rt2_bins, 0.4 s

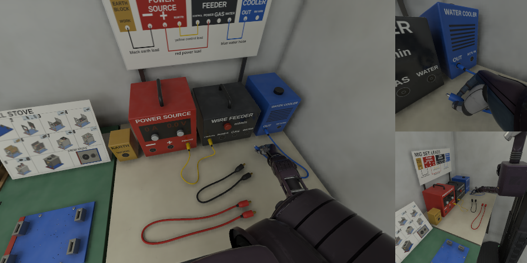R 373 -499 44, 68 18 -71, 25 -97 0, 4, tips 13 27 105, 13 50 106, 6 38 53, -9 35 47, -18 35 43. Base. Head -27 50. Camera 118 -39 698, 57 -29 -77, -45 -89 0

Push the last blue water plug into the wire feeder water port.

0 127 136 140 123 145 79 255 130 133 126 130 123 126 128 128 128 128 128 128 128 128 128 128 128 128 128 128
